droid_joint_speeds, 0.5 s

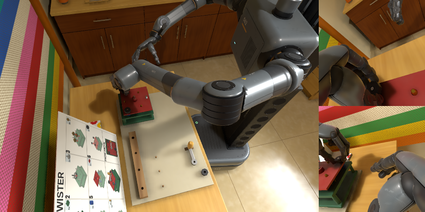R joints 20 70 -41 104 -65 23 -168, 526 -115 117, -9 80 -60, 100 9 -3, 96, tips 17 -13 122, 29 106 123, 6 107 125, -18 107 121. L joints 93 54 -101 95 107 -30 -9, 631 55 115, 0 0 -100, -50 86 0, 19, tips 17 -29 124, 25 -64 124, 6 -64 125, -14 -43 57. Torso joints 631. Base. Camera 509 615 827, -4 -55 -84, -100 4 2

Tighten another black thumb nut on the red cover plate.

[0.00, 0.01, 0.00, 0.01, 0.00, 0.00, 0.01, 0.00, 0.000, 0.000, 0.000, 0.000, 0.000, 0.000, 0.000, 0.000, 0.000, 0.000, 0.000, 0.000, -0.38, -0.47, 0.79, -0.97, 0.55, -1.30, -1.98, 0.96, 0.000, 0.000, 0.000, 0.000, 0.000, 0.000, 0.000, 0.000, 0.000, 0.000, 0.000, 0.000, -0.004, 0.000, 0.000, 0.000]
